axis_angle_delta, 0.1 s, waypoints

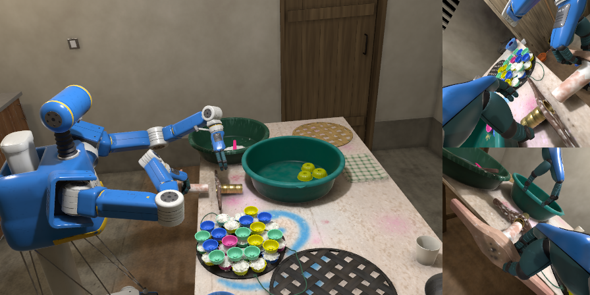R 455 24 72, -1 12 -99, 100 -2 -1, 15, tips 18 25 125, 22 55 126, 5 54 125. L 652 62 154, 9 -1 -100, 2 100 0, 72, tips 15 -3 124, 21 -90 125, 4 -90 125. Base. Camera 383 -1433 1007, 16 88 -45, 97 -22 -8

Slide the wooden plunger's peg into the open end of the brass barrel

right position: 0.0 0.1 0.1; rotation: 0.85 -0.52 0.05 0.2; gripper: 0.1; thumb: 0.4 3.7 -1.4; index: -0.2 -2.2 -1.1; middle: 0.0 -1.1 -0.6
left position: 1.1 -2.5 -4.0; rotation: -0.01 -0.07 -1.00 6.9; thumb: 0.0 0.0 0.0; index: 0.0 0.0 0.0; middle: 0.0 0.0 0.0
base: 0.0 0.0 0.0
